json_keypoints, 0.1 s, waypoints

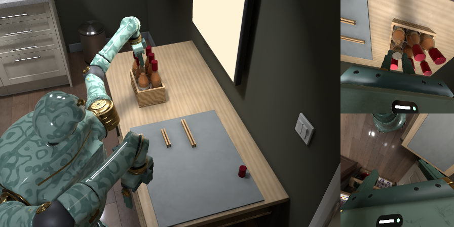R 346 45 1180, 0 0 -100, 0 100 0, 110. L -90 739 1094, 13 12 -98, -71 70 -1, 26. Base. Camera 763 -486 2161, -35 63 -69, 88 48 -1
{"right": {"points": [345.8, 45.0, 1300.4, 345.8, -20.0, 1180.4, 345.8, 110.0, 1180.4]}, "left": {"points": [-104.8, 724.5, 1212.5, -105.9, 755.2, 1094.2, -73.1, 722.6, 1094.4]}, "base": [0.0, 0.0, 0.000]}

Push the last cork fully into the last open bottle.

{"right": {"points": [345.9, 45.0, 1300.0, 346.0, -20.0, 1180.0, 346.0, 110.0, 1180.0]}, "left": {"points": [-104.6, 723.9, 1204.7, -97.0, 745.8, 1086.5, -81.9, 730.8, 1086.6]}, "base": [0.1, -0.1, -0.001]}
